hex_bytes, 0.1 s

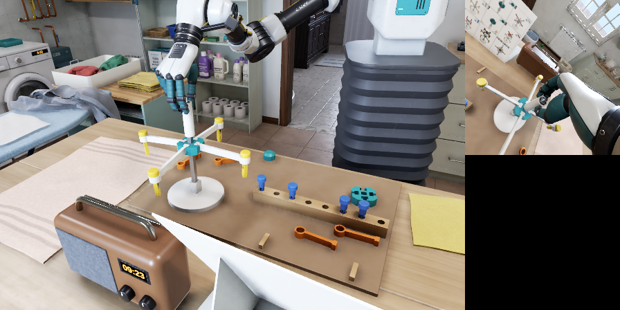R -118 290 753, 1 100 -1, -41 -1 -91, 16, tips 15 29 124, 23 61 125, 7 59 125, -10 43 56, -22 42 50. Base. Camera 553, -2 49 87, 100 4 0

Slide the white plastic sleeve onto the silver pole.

805804838800800800FCB800800800800800800800800800800800800800800800800800800
